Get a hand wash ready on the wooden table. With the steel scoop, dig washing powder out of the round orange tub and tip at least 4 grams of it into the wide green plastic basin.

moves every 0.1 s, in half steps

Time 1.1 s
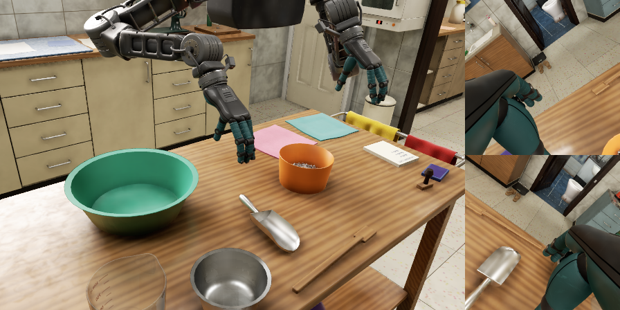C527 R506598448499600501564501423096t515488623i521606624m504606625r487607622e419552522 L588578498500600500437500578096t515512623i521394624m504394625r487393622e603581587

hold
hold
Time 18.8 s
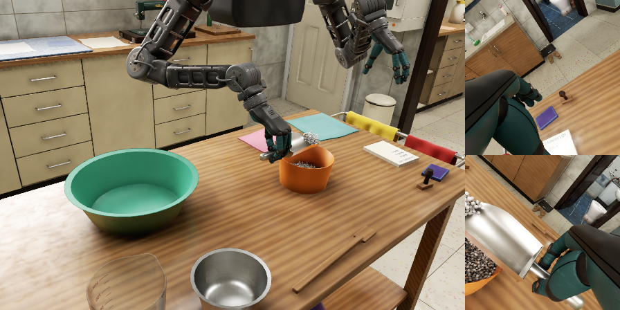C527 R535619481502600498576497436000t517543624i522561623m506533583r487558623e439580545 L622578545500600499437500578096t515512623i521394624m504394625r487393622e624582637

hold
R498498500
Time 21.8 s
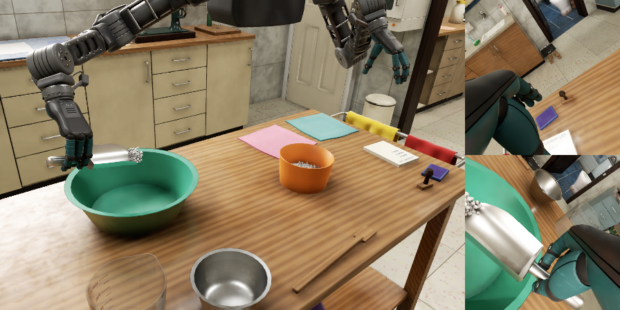C527 R417608441476597490574512434000t517543624i522561623m506533583r487558623e416556547 L622578545500600499437500578096t515512623i521394624m504394625r487393622e624582637

R522472504494502540500e510516519
R522474504494502540500e507510513
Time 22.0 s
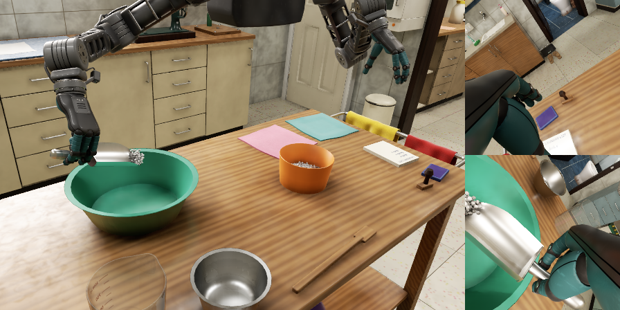C527 R418606441466594489573518434000t517543624i522561623m506533583r487558623e417557549 L622578545500600499437500578096t515512623i521394624m504394625r487393622e624582637

R522476504494500540500
R520474504494500540500e497496506
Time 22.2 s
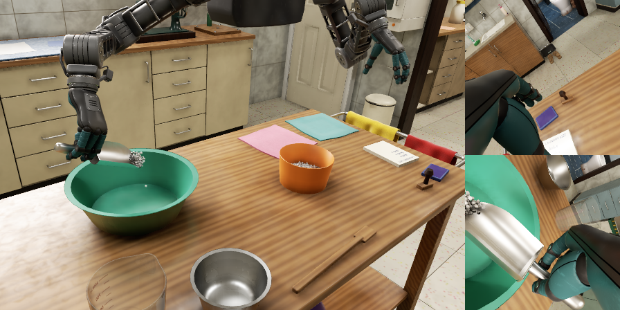C527 R420602441450586486568529433000t517543624i522561623m506533583r487558623e417557550 L622578545500600500437500578096t515512623i521394624m504394625r487393622e624582637

R520474502494500540500e510514501
R524476502494500538500e510518497
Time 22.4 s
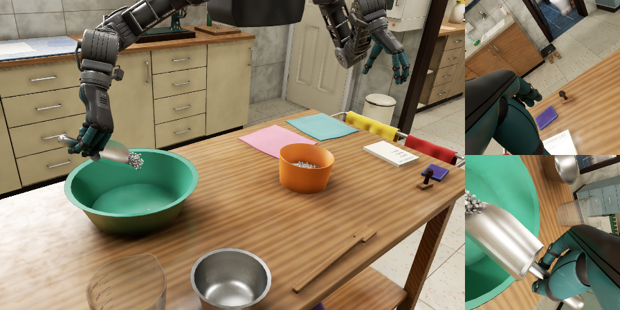C527 R422599442439577484564536432000t517543624i522561623m506533583r487558623e418558551 L622578545500600499437500578096t515512623i521394624m504394625r487393622e624582637

R526480505494500538500
R528482505494500540500
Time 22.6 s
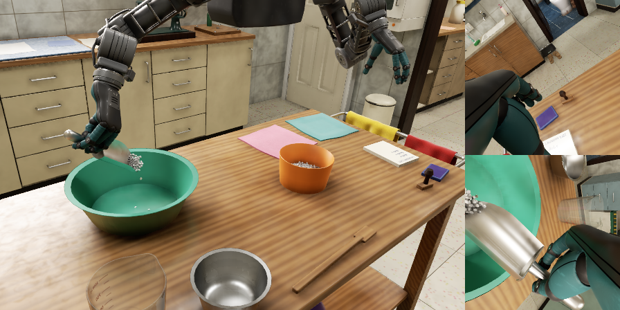C527 R424597442429568482558543431000t517543624i522561623m506533583r487558623e418559550 L622578545500600500437500578096t515512623i521394624m504394625r487393622e624582637

R534486505494500540500
R542490506494500540500
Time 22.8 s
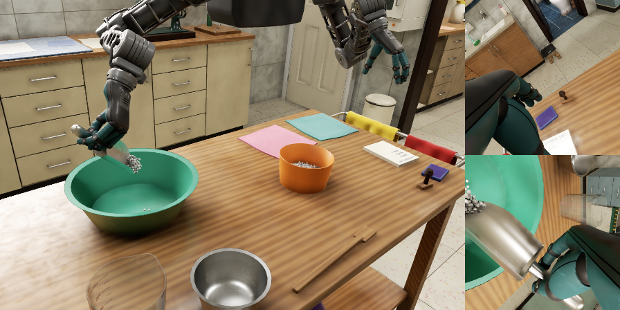C527 R427595442420557481552549430000t517543624i522561623m506533583r487558623e418558548 L622578545500600499437500578096t515512623i521394624m504394625r487393622e624582637

R544492506494500540500
R544492506494500540500
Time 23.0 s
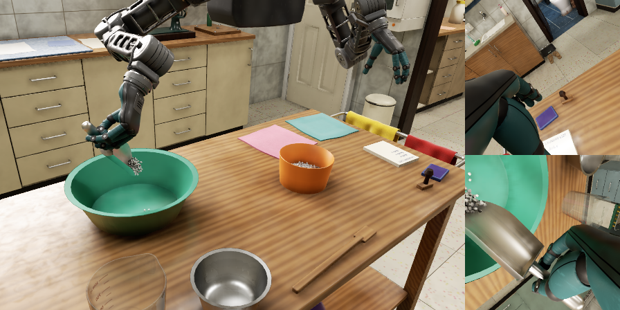C527 R431593443413545479544554429000t517543624i522561623m506533583r487558623e417558545 L622578545500600499437500578096t515512623i521394624m504394625r487393622e624582637

R544492506494502540500
R544494506494502538500
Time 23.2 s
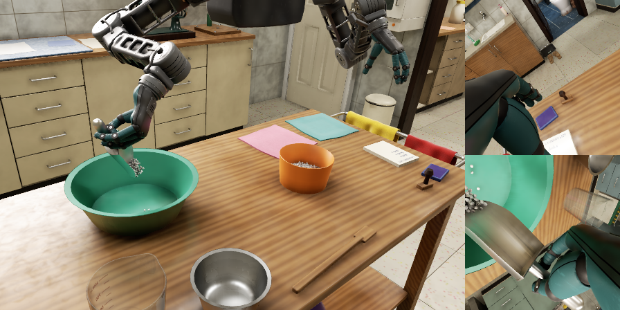C527 R435592444407531479536558427000t517543624i522561623m506533583r487558623e417557541 L622578545500600499437500578096t515512623i521394624m504394625r487393622e624582637

R544496506494500538500
R544500506496500540500
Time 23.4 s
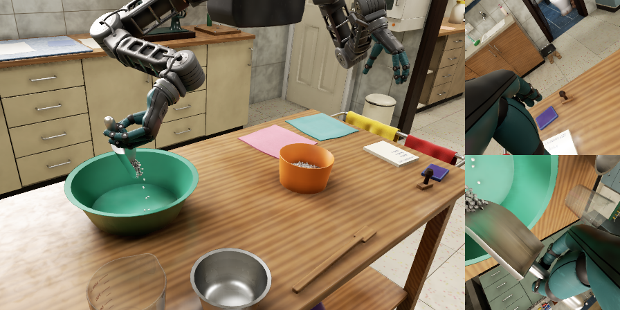C527 R440591444404518478528561426000t517543624i522561623m506533583r487558623e418556535 L622578545500600499437500578096t515512623i521394624m504394625r487393622e624582637

R544502506496500540500
R546504506494502540500
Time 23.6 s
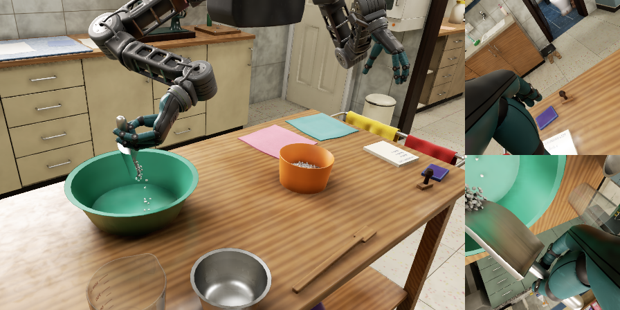C527 R443591445403507478521563425000t517543624i522561623m506533583r487558623e420556528 L622578545500600500437500578096t515512623i521394624m504394625r487393622e624582637

R545508508494502538500
R545508508494500538500
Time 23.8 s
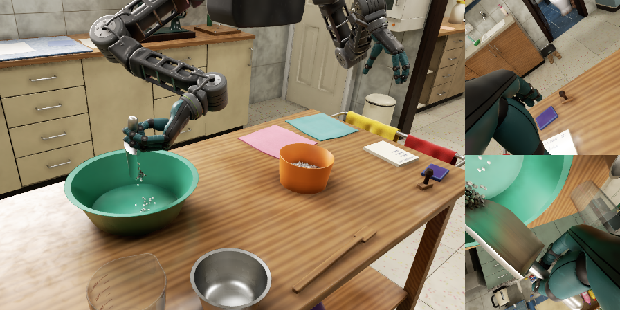C527 R448591446403493479512563423000t517544624i522561623m506533583r487558623e423557521 L622578545500600500437500578096t515512623i521394624m504394625r487393622e624582637

R544510506494500540500e545538470
R544510506494500540500e551554491
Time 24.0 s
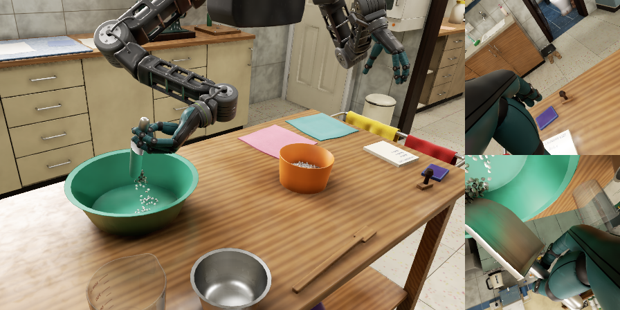C527 R452591447405479478504562422000t517544624i522561623m506533583r487558623e427560517 L622578545500600500437500578096t515512623i521394624m504394625r487393622e624582637

R543512508497502536500e552558503
R537508508497500530500e543548508
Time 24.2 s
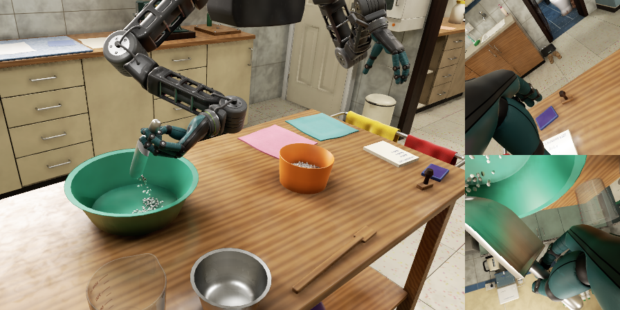C527 R458592448409463480493560420000t517544624i522561623m506533583r487558623e432566518 L622578545500600500437500578096t515512623i521394624m504394625r487393622e624582637

R528504505496500524500e533538511
R514502501497500514500e519522510
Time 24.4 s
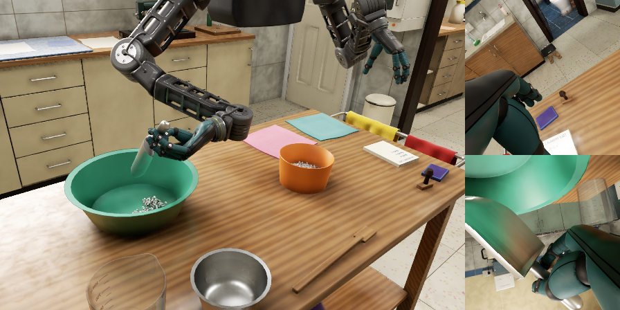C527 R462592448413455480488558419000t517544624i522561623m506533583r487558623e436570519 L622578545500600500437500578096t515512623i521394624m504394625r487393622e624582637

R504502500499500506500
hold
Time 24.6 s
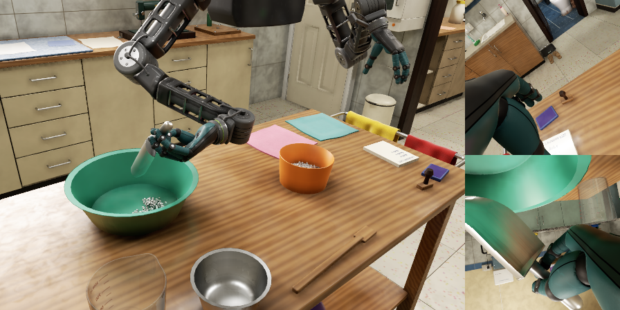C527 R462592448414453481487557419000t517544624i522561623m506533583r487558623e437571519 L622578545500600499437500578096t515512623i521394624m504394625r487393622e624582637

hold
R500500500
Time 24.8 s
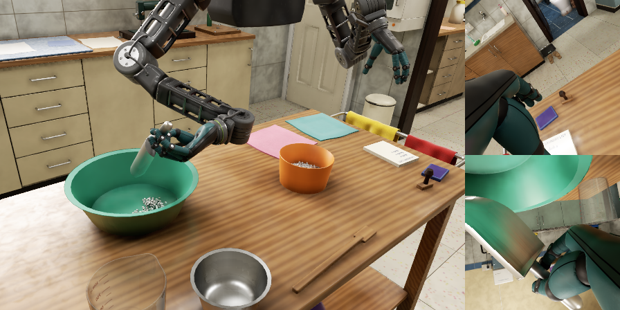C527 R462592448414453480487557419000t517544624i522561623m506533583r487558623e437571519 L622578545500600499437500578096t515512623i521394624m504394625r487393622e624582637

hold
hold
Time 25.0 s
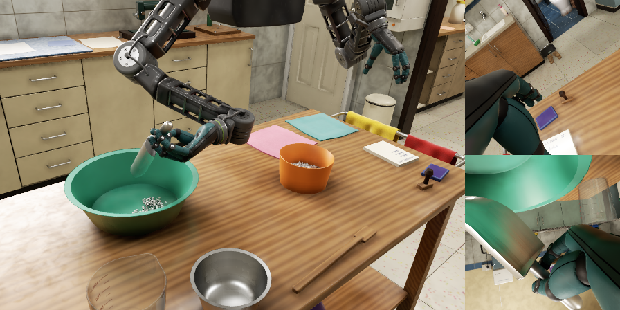C527 R462592448414453480487557419000t517544624i522561623m506533583r487558623e437571519 L622578545500600499437500578096t515512623i521394624m504394625r487393622e624582637

R498498500500500498500
R494498499500500496500e498506516
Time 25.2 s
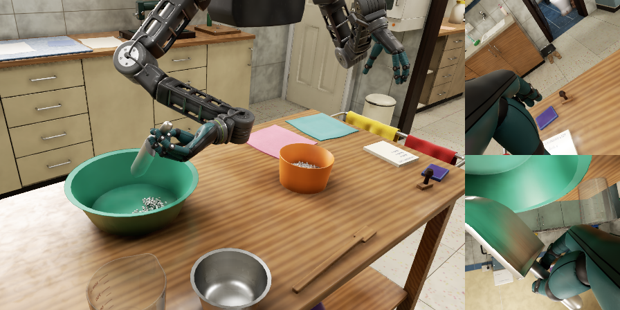C527 R462592448414453480487558419000t517544624i522561623m506533583r487558623e437571519 L622578545500600499437500578096t515512623i521394624m504394625r487393622e624582637

R486496499503500488500e495510530
R476494498504498480500e490510543
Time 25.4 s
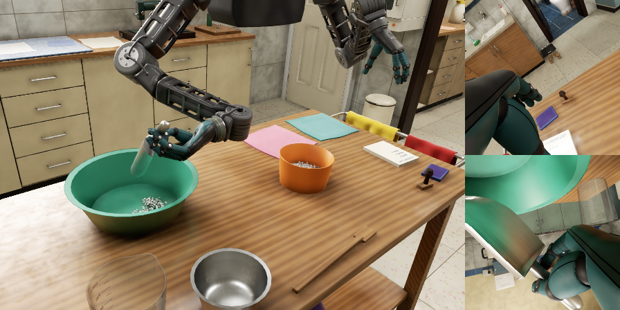C527 R460592448411458480490559420000t517544624i522561623m506533583r487558623e437572522 L622578545500600499437500578096t515512623i521394624m504394625r487393622e624582637

R466490495505498472500e487510555
R456488494507498467500e490514565
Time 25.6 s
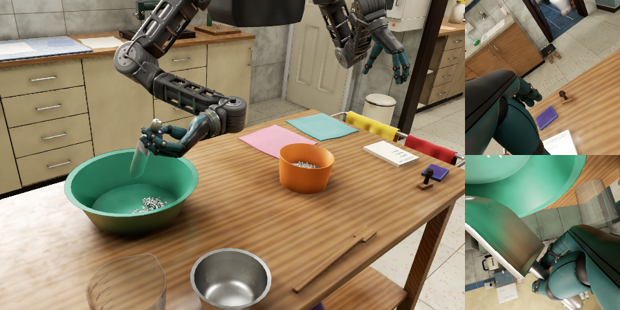C527 R456591447408468479497561421000t517544624i522561623m506533583r487558623e435573527 L622578545499600499437500578096t515512623i521394624m504394625r487393622e624582637

R452486495508498463500e484504561
R452484495508498461500
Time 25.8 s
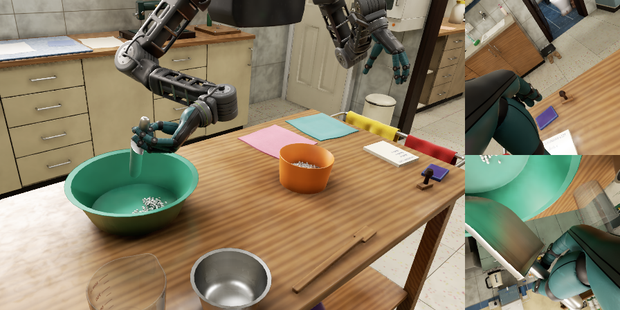C527 R451590447404482478506563423000t517544624i522561623m506533583r487558623e434574534 L622578545499600499437500578096t515512623i521394624m504394625r487393622e624582637

R452484493506498460500
R453484491506500460500
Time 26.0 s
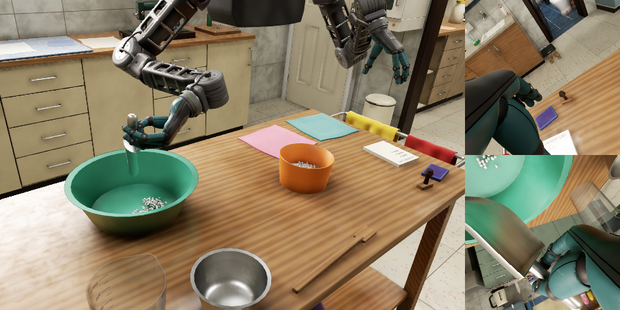C527 R448589446403493477513564424000t517544624i522561623m506533583r487558623e432573538 L622578545499600499437500578096t515512623i521394624m504394625r487393622e624582637

R450486493508500461500
R450484493508498461500
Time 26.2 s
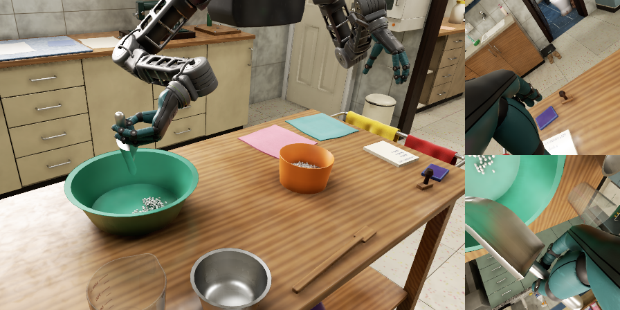C527 R441589445403511477524563426000t517544624i522561623m506533583r487558623e430572542 L622578545499600499437500578096t515512623i521394624m504394625r487393622e624582637

R450486493508498461500
R450486493506498460500
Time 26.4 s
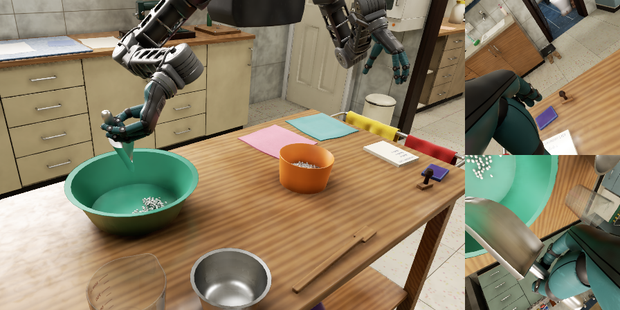C527 R436588444406525477533561428000t517544624i522561623m506533583r487558623e429572546 L622578545499600499437500578096t515512623i521394624m504394625r487393622e624582637

R452486493506500460500
R454486494506502462500
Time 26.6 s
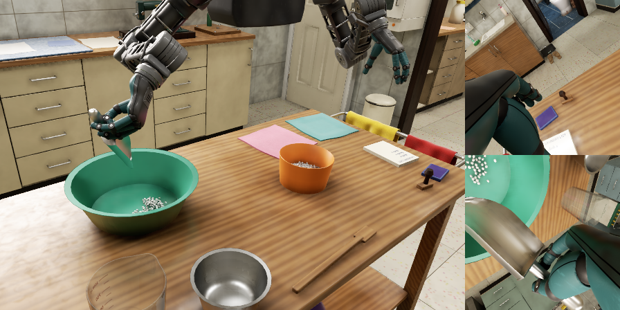C527 R433587444409535477540558429000t517544624i522561623m506533583r487558623e429572548 L622578545499600499437500578096t515512623i521394624m504394625r487393622e624582637

R472488495503506466500
R496492500497512470500
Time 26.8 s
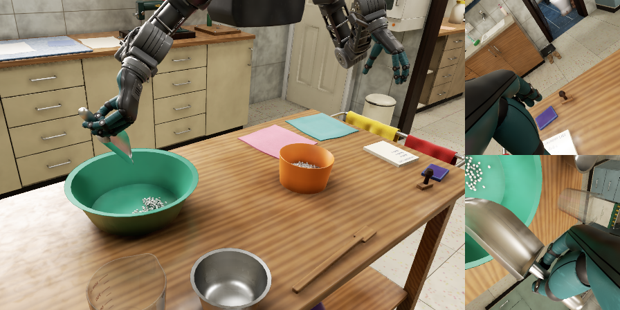C527 R429586443414546480546554429000t517544624i522561623m506533583r487558623e430573548 L622578545499600499437500578096t515512623i521394624m504394625r487393622e624582637

R525496507493520473500
R545500510490528479500
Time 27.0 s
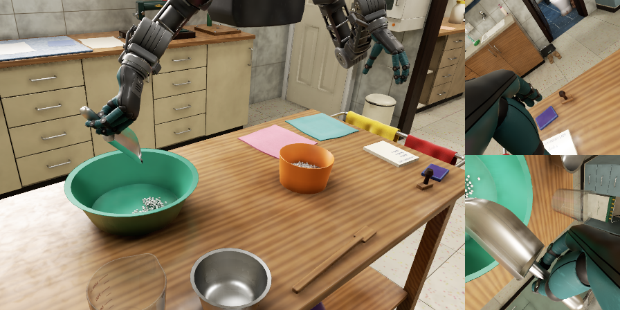C527 R433586444418556485545546424000t517544624i522561623m506533583r487558623e433575548 L622578545500600499437500578096t515512623i521394624m504394625r487393622e624582637

R559500512488532481500
R563500512486534483500
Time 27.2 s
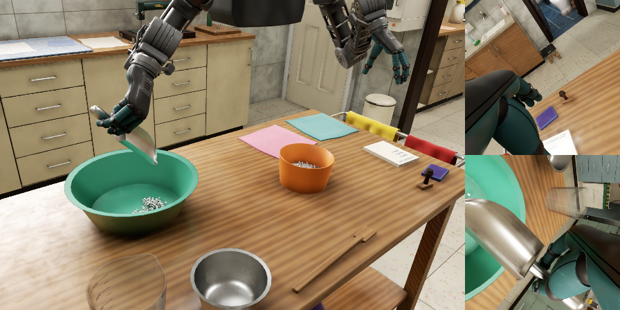C527 R437586445420559491540541418000t517544624i522561623m506533583r487558623e437578546 L622578545500600499437500578096t515512623i521394624m504394625r487393622e624582637

R563500514486534483500
R561502514488534483500
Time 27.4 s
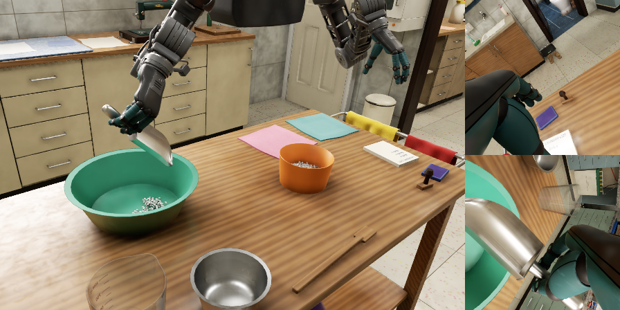C527 R444586447423564497532535412000t517544624i522561623m506533583r487558623e442581544 L622578545500600500437500578096t515512623i521394624m504394625r487393622e624582637

R561502514488534483500
R563500514488534483500
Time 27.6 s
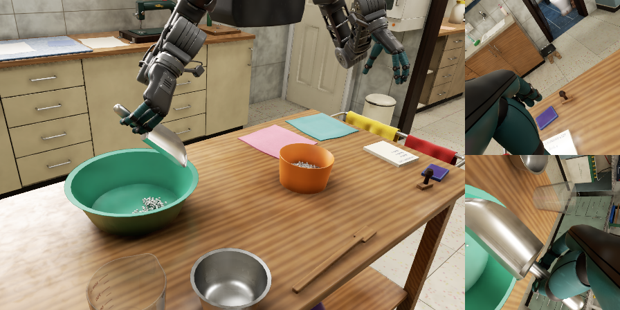C527 R452587449428569504521527406000t517544624i522561623m506533583r487558623e447584542 L622578545500600499437500578096t515512623i521394624m504394625r487393622e624582637

R563500514488534483500
R563500514486534483500
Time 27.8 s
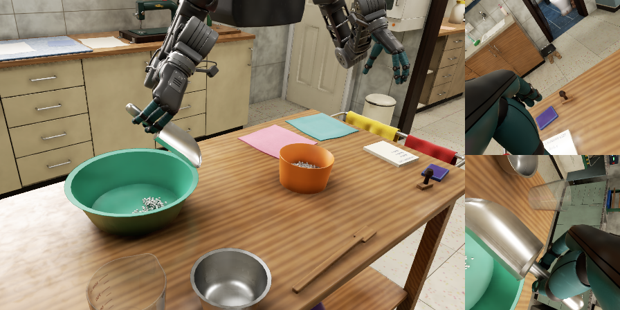C527 R459587451433574509511522403000t517544624i522561623m506533583r487558623e452587540 L622578545500600499437500578096t515512623i521394624m504394625r487393622e624582637

R561502514486532483500
R561502514486532481500
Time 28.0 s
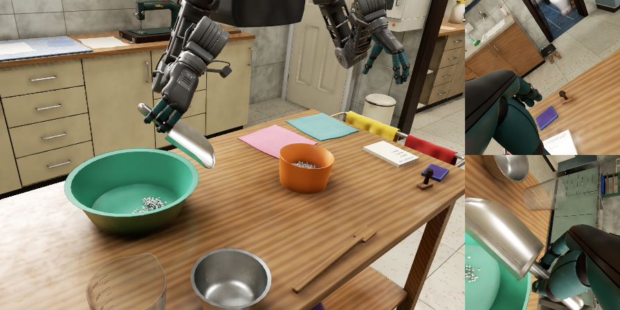C527 R465588453439578512501516401000t517544624i522561623m506533583r487558623e458589540 L622578545500600499437500578096t515512623i521394624m504394625r487393622e624582637

R561502514488534481500
R561500514488534483500
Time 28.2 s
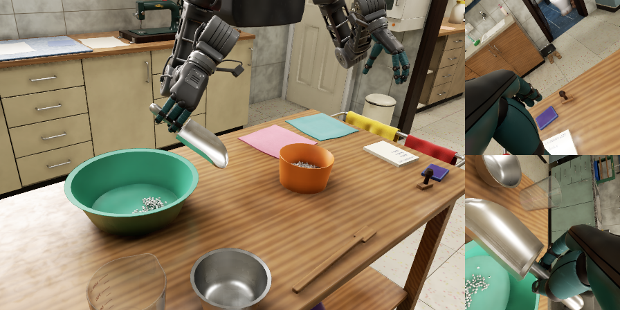C527 R470588454445582515492513401000t517544624i522561623m506533583r487558623e464591539 L622578545500600500437500578096t515512623i521394624m504394625r487393622e624582637

R561500516488534483500e541508490
R561502516486532483500e533506493
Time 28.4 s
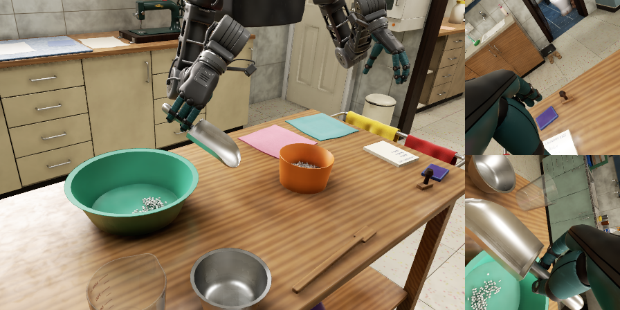C527 R477588456452586517481509402000t517544624i522561623m506533583r487558623e469592538 L622578545500600499437500578096t515512623i521394624m504394625r487393622e624582637

R559508516486532483500e540508500
R561518514488532483500
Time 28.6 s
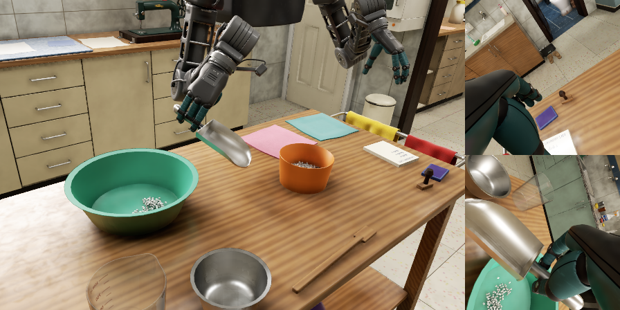C527 R484589458461590518468505405000t517543624i522561623m506533583r487558623e472592538 L622578545500600500437500578096t515512623i521394624m504394625r487393622e624582637

R561538514490532483500
R559556514489530485500
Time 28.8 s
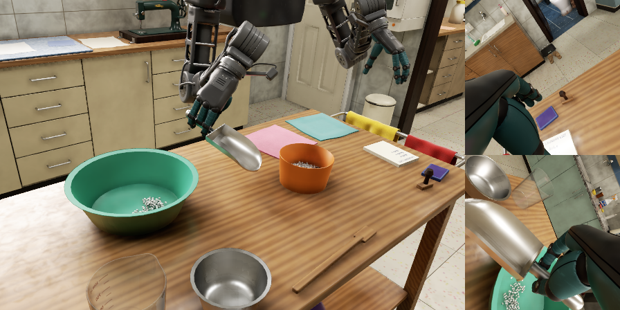C527 R490592459467593518460504408000t517543624i522561623m506533583r487558623e478593540 L622578545500600499437500578096t515512623i521394624m504394625r487393622e624582637

R559578514487528485500
R561590512487526485500e533502551
